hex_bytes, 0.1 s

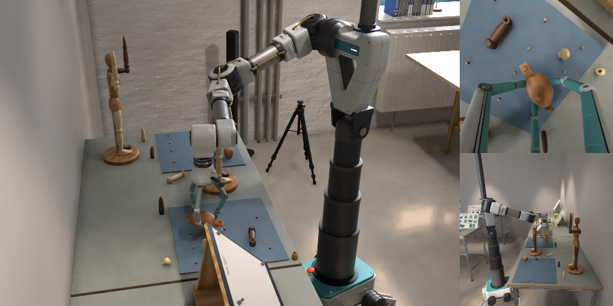R -85 992 1419, 0 100 0, -97 0 -24, 48, tips 0 -28 198, 31 19 200, -25 11 198. Base. Camera 1050, 0 47 88, 100 0 0

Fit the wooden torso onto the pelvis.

800800800800800800CFB800800800800800800800800800800800800
